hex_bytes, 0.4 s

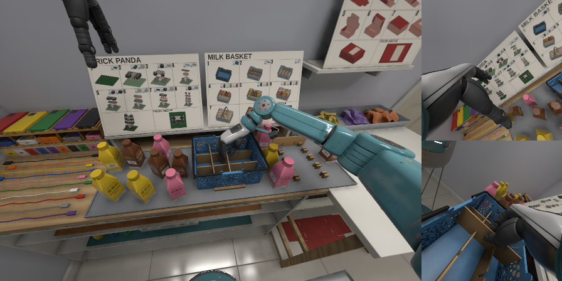R 61 424 355, -13 98 -13, -97 -15 -21, 0, tips 17 40 124, 21 52 126, 4 51 125. L -225 72 338, 0 100 0, 18 0 -98, 96, tips 15 12 123, 21 -106 124, 4 -106 125. Camera 513, 0 69 72, 100 0 0

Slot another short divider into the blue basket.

8067F7808800800800FEF8008008007FC7F07F6800800800800800800800800800000800800800800800800800800800
